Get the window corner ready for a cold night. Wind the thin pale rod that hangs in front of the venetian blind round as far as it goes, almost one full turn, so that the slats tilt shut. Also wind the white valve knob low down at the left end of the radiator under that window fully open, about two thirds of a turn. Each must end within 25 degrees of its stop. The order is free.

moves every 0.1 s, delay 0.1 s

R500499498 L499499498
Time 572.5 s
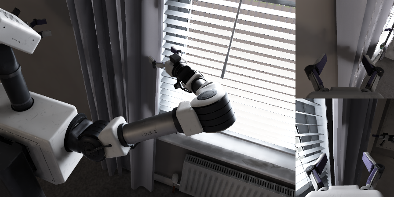C544 R514674492451507587414510450096e542634374 L387674545591507542542502409096e279636482

R500501499500500499500
R501508499498500496500
R503521500495501490500
R506536500492502482500
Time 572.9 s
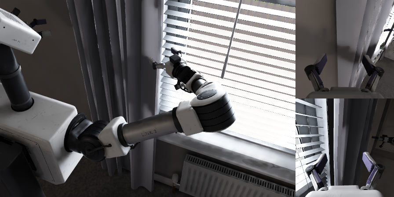C544 R515676492451511587414513450096e542634374 L387674545591507542542502409096e279636482

R511549498490502475500
R519560496487502468500
R528566493485501461500
R538568489484500454500
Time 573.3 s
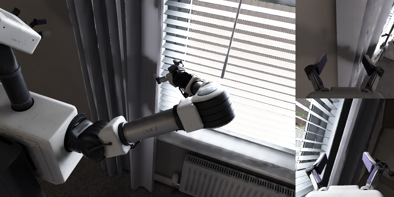C544 R521698491463540584423537449096e542635378 L387674545591507542542502409096e279636482

R547563486485499450500
R554554485485498446500
R559541485486496443500
R562527487487494441500
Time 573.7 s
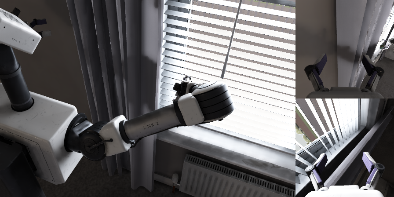C544 R544725486509569571473571435096e544636387 L387674545591507542542502409096e279636482

R558511492490493442500
R552497497492492441500
R542487501494491443500
R532480503495490446500
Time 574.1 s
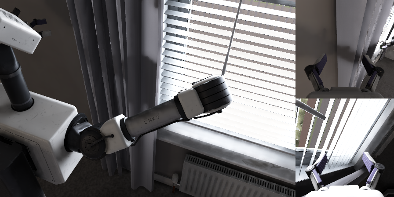C544 R564727484548556568530562428096e544638394 L387674545591507542542502409096e279636482

R521478504496490451500
R513477503498492455500
R506479502499494461500
R501482501500495468500
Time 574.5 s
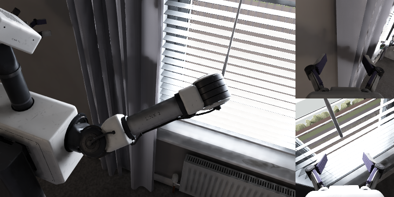C544 R572719486564521574570524433096e546643401 L387674545591507542542502409096e279636482

R498486500500496476500
R498490499500498484500
R498494498501499491500
R499496499
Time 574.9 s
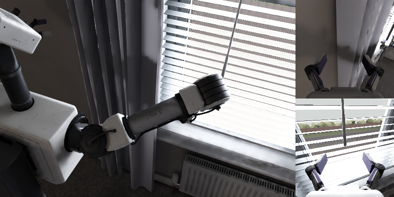C544 R572714487564502577577501436096e547646404 L387674545591507542542502409096e279636482

hold
R500499499
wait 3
R499499498
R499499497
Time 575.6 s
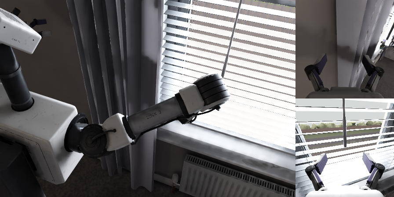C544 R572714487564500577577500436096e547647405 L387674545591507542542502409096e279636482

hold
hold
hold
R501491506500504500460
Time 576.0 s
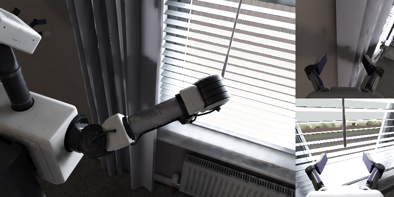C544 R572714486564500577577500436096e547647404 L387674545591507542542502409096e279636482

R504482513500509500460
R506475521500515500460
R507473525500520500460
R508474525500524500476
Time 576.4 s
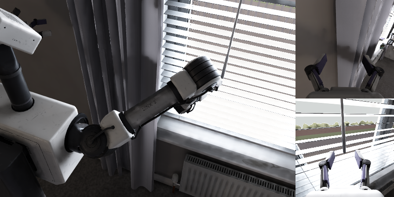C544 R575707493574500567567500426049e540639416 L387674545591507542542502409096e279636482

R510478522500526500500
R512482518500527500500
R513486514500527500500
R515492511500526501500
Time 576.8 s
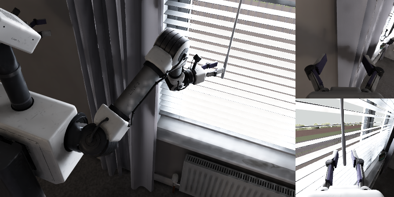C544 R579699502593499537537500407037e519631441 L387674545591507542542502409096e279636482

R516497509500525501500 L501499498
R514500506500523500500
R512500503501520500500
R509499500501515500500
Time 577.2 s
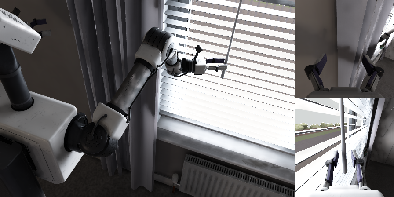C544 R586698506600499504504500400037e509638454 L387674545591507542542502409096e279636482

R506499498500511501500
hold
R501499498500502500500 L499499497
hold
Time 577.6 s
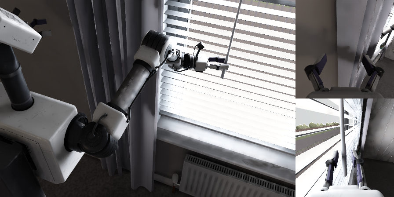C544 R588698506600500491491500400037e508643459 L387674545591507542542502409096e279636482

R500500499
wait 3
R501500498
hold
hold
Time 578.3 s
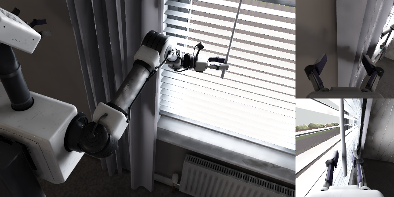C544 R588698506600500491491500400037e508644459 L387674545591507542542502409096e279636482

hold
R501499499500500500492
R501499500500500500463
R501499500
hold
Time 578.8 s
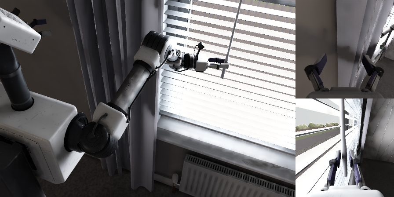C544 R588698506600500491491500400014e508644459 L387674545591507542542502409096e279636482

hold
R501499499500498500500
R501499498500490500500
R501499498500480500500
R502499497500471500500
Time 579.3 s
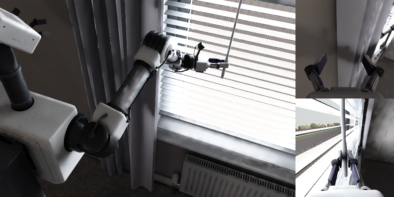C544 R588698506600500501501500400014e510640455 L387674545591507542542502409096e279637482

R503499497500465500500 L500499498
R503499497500462501500
R503499497499461501500
R503499498500461500500
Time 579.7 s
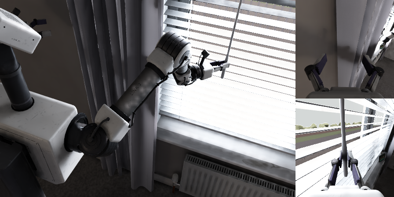C544 R588698506589500545545500411014e523634439 L387674545591507542542502409096e279636482

R503498498500462500500
R503498499500463499500
R503498499501465499500
R503497498501468499500
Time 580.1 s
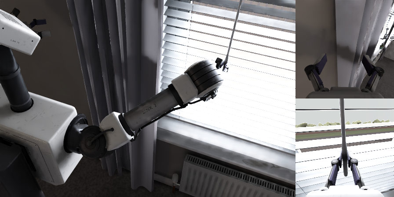C544 R588698506544500590590500456014e545643405 L387674544591507542542503409096e280635482

R503497498501468499500
R504497499501467499500 L497500500
R504497499501467499500
R504497500501468499500
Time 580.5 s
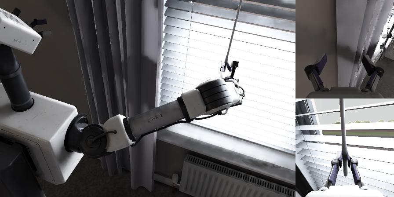C544 R589698506501500600600500499014e548650403 L387674545591507542542502409096e279636482

R504497499501474500500
R503498499501483500515 L501498497
R503498498501492500500
R502498498
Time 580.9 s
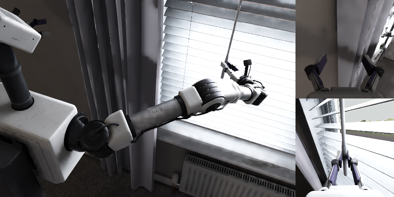C544 R590698505461501592592500539020e548667419 L387674545591507542542502409096e279636482

R499499500
R498498501501506500500 L497500499
R498498500501516500500
R498497499501526500500
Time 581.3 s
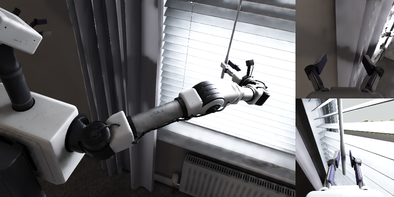C544 R591698505463500593593500537028e548666419 L387674545591507542542502409096e279636482

R497496498501535499500
R496497497500540500500
R495500498498538501500
R496502500498535501500 L498500500
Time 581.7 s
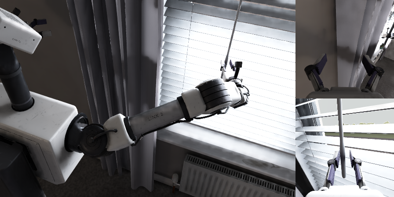C544 R590697505515497599599500485029e547647401 L387674544591507542542502409096e279636482

R497501502498536500500
R499501501498539500500
R499500500499542500500
R499499499499545499500
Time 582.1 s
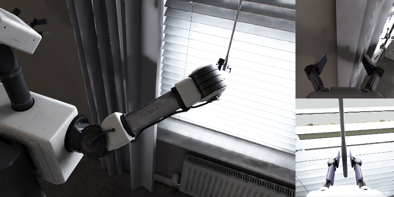C544 R589698506561501579579501439028e538637418 L387674545591507542542502409096e279636482

R499498499500548499500
R499497500500549499500
R497498501501548499500
R496499502501539499500 L500499498
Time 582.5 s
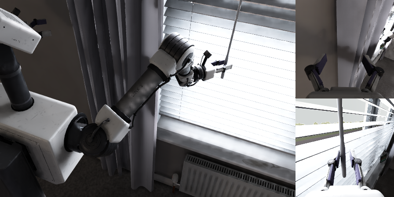C544 R590698505594501533533499406029e520635443 L387674545591507542542502409096e279636482

R497499501501528500471
R499499499501516500500
hold
hold
